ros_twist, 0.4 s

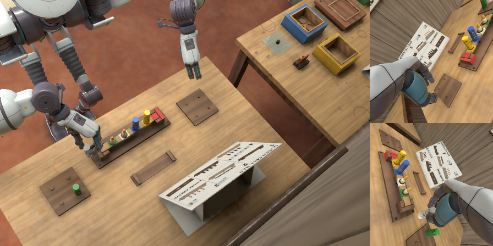R 639 -125 161, 25 -17 -95, 74 67 7, 16, tips 22 40 153, 30 76 155, 6 77 154. L 568 391 190, 15 22 -96, -93 37 -6, 32, tips 21 -32 153, 30 -84 154, 6 -84 154. Base. Camera 1194 -291 1449, -31 36 -88, 57 81 14

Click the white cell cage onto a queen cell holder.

right_twist: {linear: {x: -0.027, y: 0.223, z: 0.070}, angular: {x: 0.04, y: 0.01, z: -0.26}}
right_gripper: {position: 0.001}
right_thumb: {thumb_x: 0.000, thumb_y: 0.000, thumb_z: 0.000}
right_index: {index_x: 0.000, index_y: 0.000, index_z: 0.000}
right_middle: {middle_x: 0.000, middle_y: 0.000, middle_z: 0.000}
left_twist: {linear: {x: 0.000, y: 0.000, z: 0.000}, angular: {x: 0.00, y: 0.00, z: 0.00}}
left_gripper: {position: 0.032}
left_thumb: {thumb_x: 0.000, thumb_y: 0.000, thumb_z: 0.000}
left_index: {index_x: 0.000, index_y: 0.000, index_z: 0.000}
left_middle: {middle_x: 0.000, middle_y: 0.000, middle_z: 0.000}
cmd_vel: {linear: {x: 0.000, y: 0.000}, angular: {z: 0.000}}
